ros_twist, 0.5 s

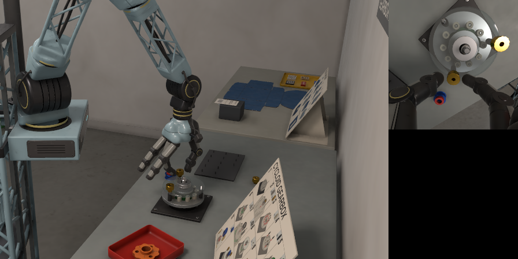R 489 -90 106, 0 0 -100, -91 -42 0, 33, tips 0 -29 176, 30 125 157, 0 26 178, -30 124 157. Camera 334 -1448 792, 13 92 -37, 99 -12 5

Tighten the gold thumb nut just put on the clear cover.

twist: {linear: {x: 0.000, y: 0.000, z: 0.000}, angular: {x: 0.00, y: 0.00, z: 0.00}}
gripper: {position: 0.006}
thumb: {thumb_x: 0.000, thumb_y: 0.019, thumb_z: -0.001}
index: {index_x: 0.000, index_y: 0.004, index_z: -0.004}
middle: {middle_x: 0.000, middle_y: -0.020, middle_z: 0.000}
ring: {ring_x: 0.000, ring_y: 0.004, ring_z: -0.004}
